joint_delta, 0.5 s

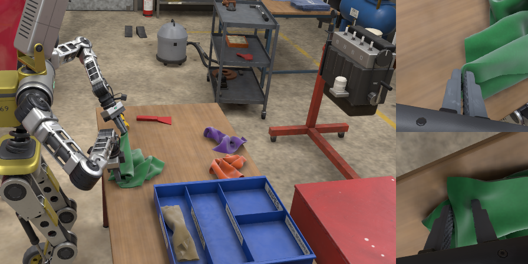R joints 51 48 -82 126 48 -77 -95, 344 -128 27, 20 14 -97, 11 98 16, 26. L joints 88 58 -117 132 38 -46 57, 390 134 91, 45 -35 -82, -62 -79 0, 5. Torso joints 429. Base. Camera 225 -1705 1130, 24 84 -49, 97 -23 7

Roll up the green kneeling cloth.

R533506525533548461506500 L500500500501500500501502 B500500500
